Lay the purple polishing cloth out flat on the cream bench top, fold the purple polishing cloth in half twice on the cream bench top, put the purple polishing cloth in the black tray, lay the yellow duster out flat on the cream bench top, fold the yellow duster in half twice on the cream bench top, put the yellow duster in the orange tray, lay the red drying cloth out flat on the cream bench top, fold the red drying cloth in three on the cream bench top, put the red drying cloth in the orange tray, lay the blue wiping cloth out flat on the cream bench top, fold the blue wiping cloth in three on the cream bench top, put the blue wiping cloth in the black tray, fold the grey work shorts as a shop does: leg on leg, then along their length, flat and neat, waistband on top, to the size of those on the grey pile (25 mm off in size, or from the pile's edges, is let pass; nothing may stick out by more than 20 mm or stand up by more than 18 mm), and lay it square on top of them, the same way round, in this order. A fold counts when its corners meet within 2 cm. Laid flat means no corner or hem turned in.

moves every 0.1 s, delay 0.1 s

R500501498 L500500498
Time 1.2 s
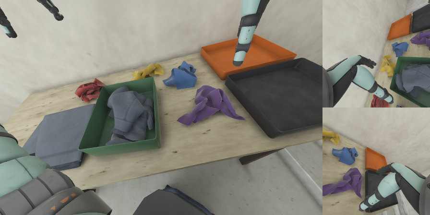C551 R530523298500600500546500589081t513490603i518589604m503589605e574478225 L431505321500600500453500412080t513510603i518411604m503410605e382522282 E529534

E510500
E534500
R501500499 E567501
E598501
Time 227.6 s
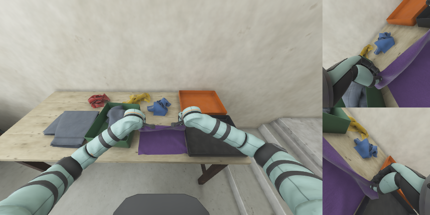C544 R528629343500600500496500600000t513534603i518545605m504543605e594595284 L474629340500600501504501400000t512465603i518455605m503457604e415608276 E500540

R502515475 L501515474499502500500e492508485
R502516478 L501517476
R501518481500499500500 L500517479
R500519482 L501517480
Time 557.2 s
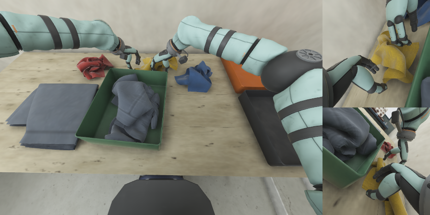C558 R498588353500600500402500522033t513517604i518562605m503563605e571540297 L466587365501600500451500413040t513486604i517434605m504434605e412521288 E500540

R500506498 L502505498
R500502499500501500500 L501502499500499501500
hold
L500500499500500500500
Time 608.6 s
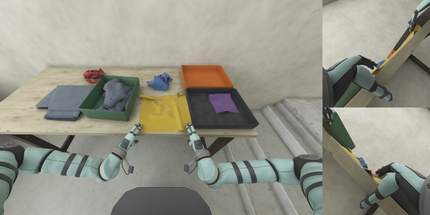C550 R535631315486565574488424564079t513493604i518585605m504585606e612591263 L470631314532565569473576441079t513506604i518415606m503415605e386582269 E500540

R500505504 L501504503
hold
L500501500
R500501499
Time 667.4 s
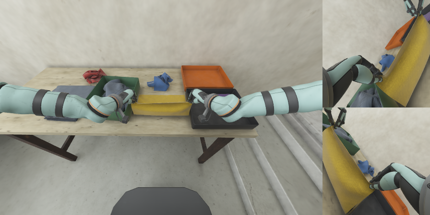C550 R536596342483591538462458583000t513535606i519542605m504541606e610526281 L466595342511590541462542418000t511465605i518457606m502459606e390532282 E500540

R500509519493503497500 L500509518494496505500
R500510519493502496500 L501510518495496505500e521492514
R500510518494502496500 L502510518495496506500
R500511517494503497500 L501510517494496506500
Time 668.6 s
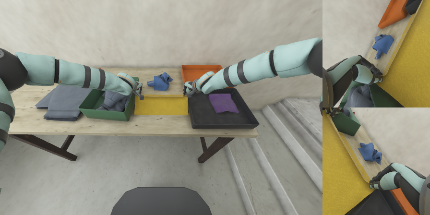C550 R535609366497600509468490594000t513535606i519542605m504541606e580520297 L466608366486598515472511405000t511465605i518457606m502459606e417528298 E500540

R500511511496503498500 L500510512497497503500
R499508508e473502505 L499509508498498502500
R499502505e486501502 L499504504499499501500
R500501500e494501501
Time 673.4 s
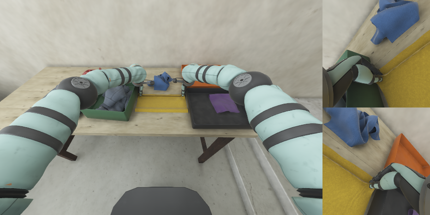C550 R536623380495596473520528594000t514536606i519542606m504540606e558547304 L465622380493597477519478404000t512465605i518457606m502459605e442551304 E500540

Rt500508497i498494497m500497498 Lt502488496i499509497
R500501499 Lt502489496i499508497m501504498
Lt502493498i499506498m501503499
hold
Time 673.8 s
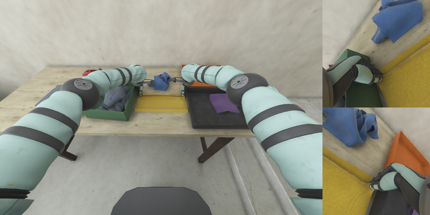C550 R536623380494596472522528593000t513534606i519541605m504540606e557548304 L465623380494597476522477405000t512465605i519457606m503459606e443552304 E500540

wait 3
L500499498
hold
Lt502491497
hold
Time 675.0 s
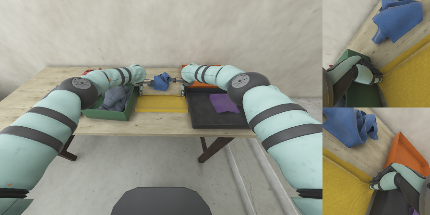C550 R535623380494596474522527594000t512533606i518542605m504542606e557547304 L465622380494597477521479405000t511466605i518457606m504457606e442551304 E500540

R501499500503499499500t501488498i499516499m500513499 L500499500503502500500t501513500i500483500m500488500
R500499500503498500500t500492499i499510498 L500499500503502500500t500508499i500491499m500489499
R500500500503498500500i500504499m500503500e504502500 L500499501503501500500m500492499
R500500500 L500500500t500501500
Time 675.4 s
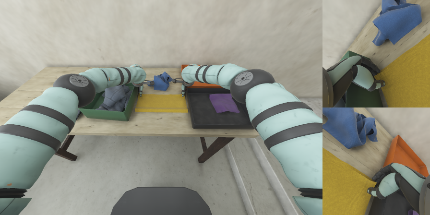C550 R536623381495598478520522595022t513522604i517558605m504556605e559545304 L466622381493598482519483403023t512478604i518442605m503443605e441549304 E500540

Ri500499500
hold
Lm500500501
Lm500501501
R500499499501500500500 L500499499501501500500m500502501
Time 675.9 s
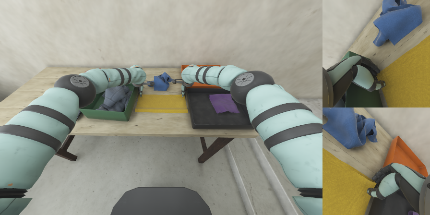C550 R536623381496598479520521596023t513521604i518557605m504557605e559546304 L466623382493598483519484403025t512479605i518443605m504439605e442549304 E500540

R499496499502499499500 L500497499502502501500m500503500
R498493499504497499500 L500494499503502501500m500503500
R499491500505495499500 L501490500504503501500
R499488500506494499500e509489499 L501488500504504501500
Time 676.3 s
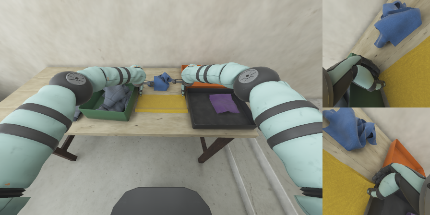C550 R535621382497599483517517597023t513521604i518557605m504557605e560543304 L466621382492599486516488402024t512479605i518443605m504442605e440547304 E500540

R497487499507493499500 L501487499505505501500
R496486495507492499500 L503487495506507501500
R497486487507491500500e517478496 L503485488506509500500
R496485482508490501500e523478494 L504483481507511499500
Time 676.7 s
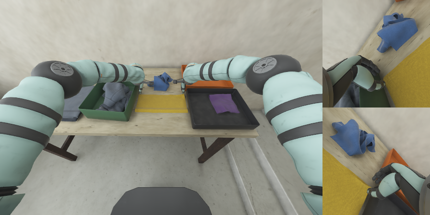C550 R534615381500600494506506600023t513521604i518557605m504557605e564536303 L467615382489599496507496400024t512479605i518443605m504443605e437540303 E500540

R496484480508489501500e524480492 L505482478507511499500
R496483480507489500500e524483491 L505482479507511500500
R495483480507489500500 L505483479506511500500
R496486482507490501500 L504486480505511500500
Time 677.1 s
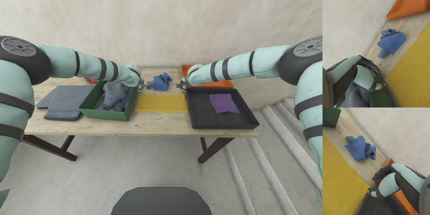C550 R532607374500600506489494599023t513521604i518557605m504557605e574526300 L469606373490599509490508401023t512479605i518443605m504443605e428526300 E500540

R497488487505492501500 L503487485505508499500
R498494490503495500500 L502492490503505499500e492492495
L501496496
L500500498500501500500
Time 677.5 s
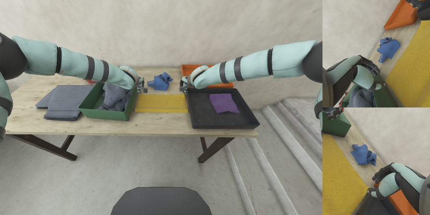C550 R531602369498599514479486597023t513521604i518557605m504557605e582522297 L470601368492598516479514403023t512479605i518443605m504443605e422521297 E500540

L500502499
R500500499
hold
R500500498500499500500t500498500i500502500m500502500 Lt500502500i500498501m500498500
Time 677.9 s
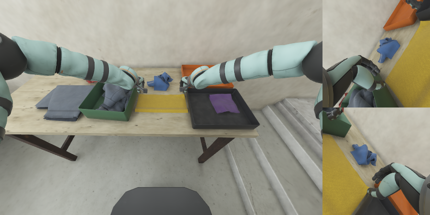C550 R531603369498599513479487597023t513521604i518557605m504557605e582522297 L470601368492598516478514403023t512479605i518443605m504443605e422521297 E500540

R499501497500497500500t500492500i500508500m500508500 L500501498500499500500t500507500i500492501m500492500
R498503496500494500500t500487500i500513500m500513500 L500503498500497499500t500513500i500487500m500487500
R497504494499489500500t500484500i500516500m500516500 L501505497499495499500t500516500i500484500m500484500
R495504491499485499500t500482500i500517500m500517500 L501505497498494499500t500518500i500483500m500483500
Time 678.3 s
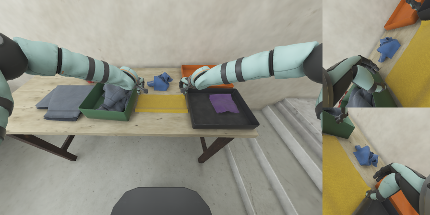C550 R530604367497599512469488594048t513510604i518570606m504570606e583523296 L470602368492599515483513402048t512490605i518430606m504430606e423521297 E500540

R495504490499484499500t500484500i500515500m500515500 L501505497498493498500t500516500i500485500m500485500
R496505490498484499500 L501506496498493498500
R495505490498484499500 L501506496499493498500
R494505490499483499500i500501500 L502506496499493498500
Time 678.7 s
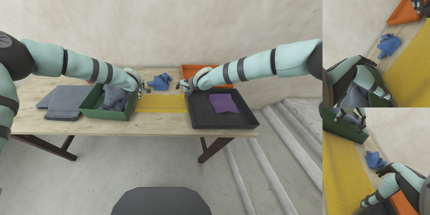C550 R528605364496599509449490586078t513494604i518585605m504584606e582521296 L471604367494599512492511401078t512506605i518415606m504416606e424522298 E500540

R495505491499483499500e459479502 L502507496498493499500
R496504492499484499500e468487502 L501507496498493499500
R496504490498484498500e486498502 L501506496498493498500
R496505489498484498500 L502505496499493498500
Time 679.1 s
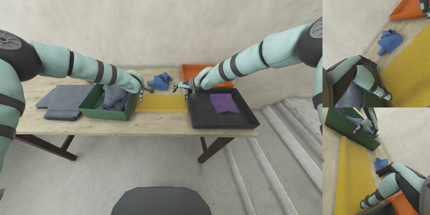C550 R526607361496600507429492570079t513493604i518585605m504585606e571514297 L472607365495600508503508400078t512506605i518415606m504415606e427523299 E500540

R496506489498484499500 L502506496499493498500
R496504491499484499500 L502505496498493498500
R495504491499484499500 L502506496498493498500
R495504490498484499500e499508504 L501506496498493499500
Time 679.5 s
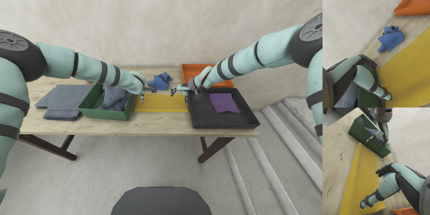C550 R524608356497600503412495548079t513493604i518585606m504585606e568515297 L473609363498600505516505401078t512506604i518415606m504415606e429524300 E500540

R495507491499484499500 L501508496498494499500
R495510492499484499500e501515505 L502510495499494499500
R494513491499484499500 L501512496499494499500
R494514492500484499500e501517505 L502512497499494500500
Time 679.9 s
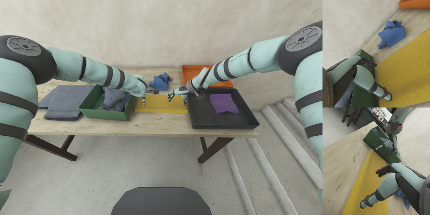C550 R522612353498600501404498527079t513494604i518585606m504585606e568519299 L473613362499600503524503403078t512506604i518415606m504415606e431526301 E500540

R494513492500484499500 L503512496499494500500
R495513491500484498500e498518505 L503512495499494499500
R495513492500488498500 L502511497499496500500
R498511495500493499500e501514503 L500510498499497500500
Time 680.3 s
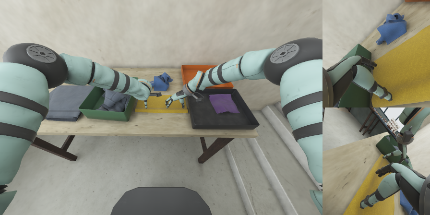C550 R520619350500600501400500503079t513494604i518585606m504585606e568528302 L474619361500600501533501406078t512506604i518415606m504415606e434530302 E500540

R499510497500496500500 L499510497
R500509498 L500509497
R500510498 L500509497
R500509498e505510501 L500508498
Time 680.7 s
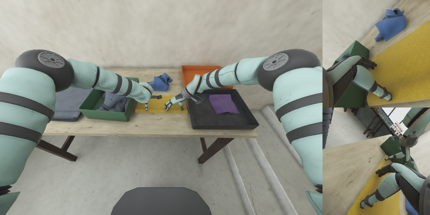C550 R519623349500600500400500498079t513494604i518585606m504585606e568533303 L474623361500600500535500406078t512506604i518415606m504415606e436533303 E500540

R500507498 L500506498
R500505499 L500505498
R500503499
hold
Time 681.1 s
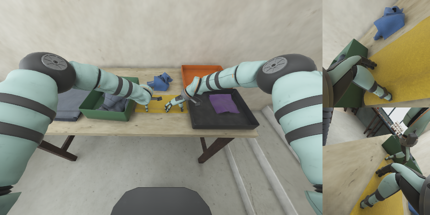C550 R519625349500600500400500498079t513494604i518585606m504585606e570535303 L474625360500600500535500406079t512506604i518415606m504415606e436534303 E500540

L500501499
hold
hold
Lm500500499
hold
L500502500
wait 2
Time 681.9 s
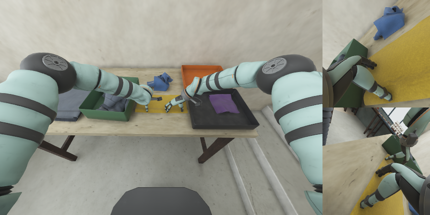C550 R520626349500600501400500498079t513494604i518585606m504585606e570535303 L474625360500600500535500406079t512506604i518415606m504415605e436535303 E500540

Lm500499501
R500501499
R500502499 L500502499
R499503499
R499504499 L499503499
R500503499m500501500
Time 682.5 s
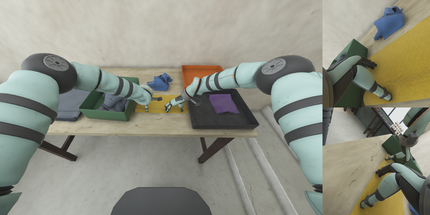C550 R519626349500600501400500498079t513493604i518585606m503584605e570536303 L474625361499600500535501406079t512506604i518415606m503415605e436535303 E500540

hold
hold
R500503499
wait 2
R500503498m501501500 L500503499
R499503495500501499500 L499503496500501500500
R498503491499503500500 L499503493500502500500
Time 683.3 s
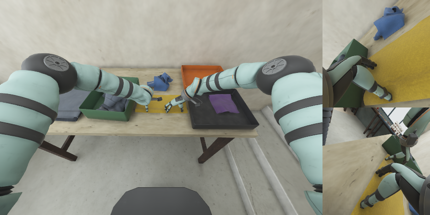C550 R519626349500600501400500499079t512493604i518585606m503585605e570536303 L474626360499600501534501406079t512506604i518415606m503414605e436535303 E500540

R498502487499503500500t501500500m501501501 L498503490499503499500
R497502485499503499500 L498502489499503499500
R497502484500503499500t502500500 L498502488500503500500t500501500m499503501
R497503484500503500500 L498503488500503500500
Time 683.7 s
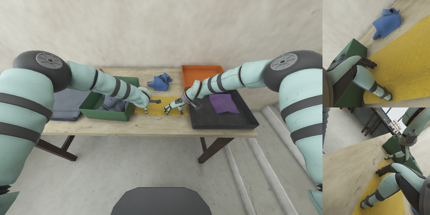C550 R518626343500600500400500504080t512494604i518585606m503587605e572533302 L474625357500600501530501405080t513506605i518415606m504412605e434534303 E500540

R497503484499503500500m501499501 L498503489499503500500t500498501i500499500m500502501
R497502484499503499500 L498503489499503499500t500493501i500502500m500503500
R496502484500503499500 L498503489500504499500t500489502i500505501m500504500
R496503484499504500500m501498500 L498503490500504500500t500490501i500505501m500505500
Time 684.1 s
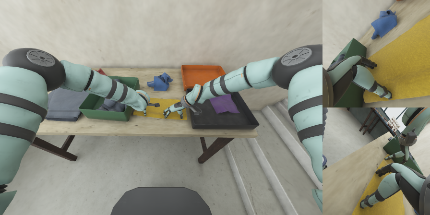C550 R517626337500600501400500509080t513494604i518585606m504587606e574530301 L473625352500600501526501403074t513502605i517417606m503413605e431532302 E500540

R496503484499504500500 L498503491499504500500t499494500i500501500
R496503484499504499500t499500500m500498500 L498503491499504500500t499499500i500497499m500501500
R496502484500503499500 L497503491500504500500t499503499
R496503484500503500500 L497503490500504500500t499504499
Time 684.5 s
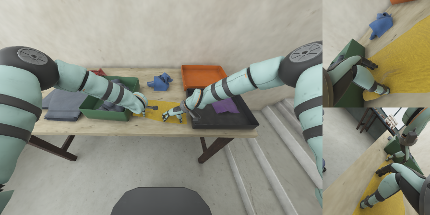C550 R515626331500600500401500515080t512493604i518585606m503586605e576528300 L473625349500600501519501402064t514496606i517421607m503417605e429531302 E500540

R496503484499504500500t501500500 L498503490500504500500t499504499i500496499
R496502484499505499500 L499503492500504500500
R495502486500506499500m501498500 L499502495499506500500t499502500
R494503487500507500500 L499502498499508500500t499502500
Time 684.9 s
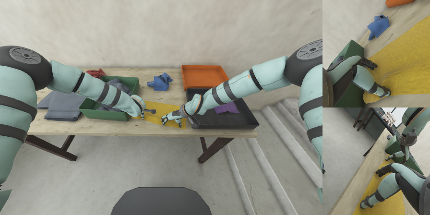C550 R514626324500600501402500522080t512493604i518585606m503585605e577526300 L472625346500600501513501401069t514499605i517419607m503416605e426531301 E500540

R493503488499508500500 L500503500500508500500
R493502488499509500500 L501503501500509500500
R493502489500508500500t501501501 L501503501500509500500t499501500
R493503489500508499500m501500501 L501502501500509500500
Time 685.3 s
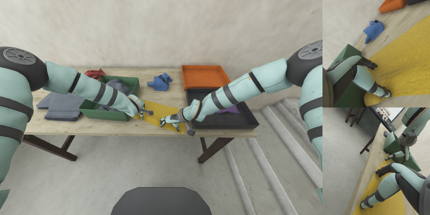C550 R511626320499600501406499534080t512493604i518585606m503584605e578527300 L472625346500600501500501400071t513502605i517419607m503417605e423531301 E500540

R493503489499509499500t501502501 L501502501499509499500
R493503491499509500500 L501503503499508499500i501498499
R492503494500508500500 L501503506500508500500m500499500
R493503497500508500500m501500500 L502503508500509500500
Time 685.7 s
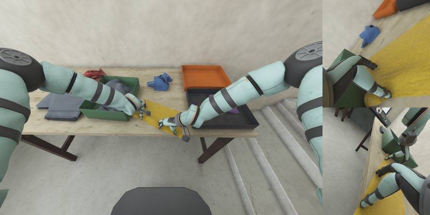C550 R508626317500600501411499546078t513494605i518585606m504584605e577528300 L473625347500600501488501401072t513503605i517419607m503417605e421531300 E500540

R493503499499508500500t500499500 L503503509500509500500
R493503500499508499500m500501500 L503502510500508500500
R495503500500506499500 L502503508499506500500t500499500
R497503500500504499500m500502501 L501503505499504500500
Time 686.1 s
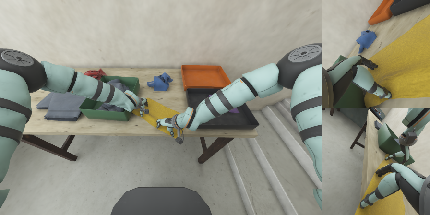C550 R505626316500600501417499556078t513494605i518585606m504584605e575529301 L474625351500600501475501403072t513503605i517420607m503416605e421532300 E500540

L500503502500502500500
R499503499m499503501
hold
R500503500499500500500
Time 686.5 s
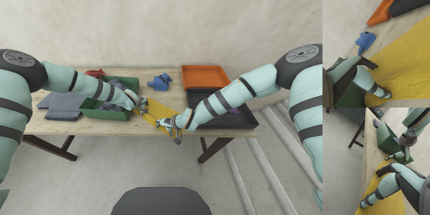C550 R504626316500600501419499558079t513493604i518585606m504585606e574530302 L474625352500600501473501404072t513503605i517420607m503416605e422532301 E500540

Rm500502500
hold
hold
hold
R498503500499502499500 L500503502499502500500
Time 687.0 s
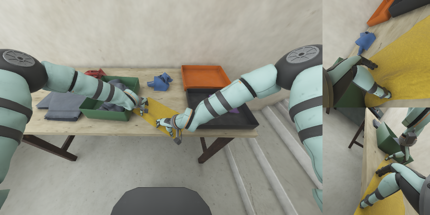C550 R504626316499600501419499558080t513493604i518585606m504586605e575530301 L474625352500600501473501404072t513503605i518420607m503416605e422532301 E500540

R497503501499504499500 L501503505499504500500
R495502502499506499500m500501500 L502503508500506500500
R493503503499508498500 L503503511500508500500
R493503503499509498500 L504502512499509500500
